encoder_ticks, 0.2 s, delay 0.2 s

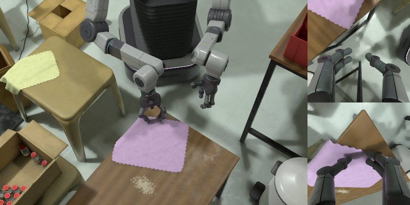R joints 55 20 -42 95 26 -85 -53, 727 -149 469, 26 10 -96, -8 99 8, 32, tips 0 -25 145, 12 24 147, -12 24 147. L joints 59 -6 -26 87 15 -110 37, 716 64 551, 5 -14 -99, -100 -9 -4, 31, tips 0 25 145, 12 -24 147, -12 -24 147. Torso joints 21. Camera 1572 -267 1925, -54 7 -84, 15 99 -1
2670,2280,1573,3129,2349,1078,1447,32,0,-25,145,12,24,147,-12,24,147,2718,1978,1755,3040,2215,800,2467,31,0,25,145,12,-24,147,-12,-24,147,21

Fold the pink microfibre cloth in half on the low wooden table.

2672,2279,1572,3124,2350,1078,1446,33,0,-26,146,12,24,146,-12,24,146,2738,1976,1739,3006,2216,838,2448,32,0,25,145,12,-24,147,-12,-24,147,21
